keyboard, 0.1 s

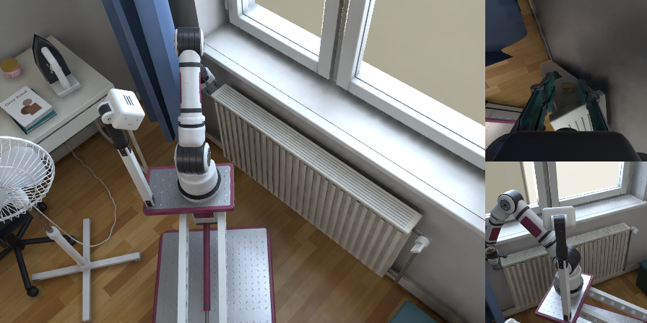R -230 1522 1429, 27 94 22, 82 -34 46, 40. Camera 2184, -5 83 56, 100 6 0

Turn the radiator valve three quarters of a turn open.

> a4 r19 s6 e2
